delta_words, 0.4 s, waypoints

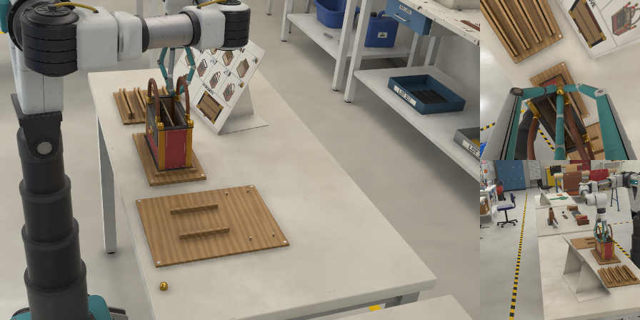R -137 748 1570, 0 100 0, 79 0 -62, 17, tips 0 -14 200, 13 8 200, -13 8 200. Base. Camera 909, 4 53 85, 100 -8 0

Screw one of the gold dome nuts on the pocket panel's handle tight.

R down 1 cw 43 close 17t500508497i491494496m509495496 B501500500
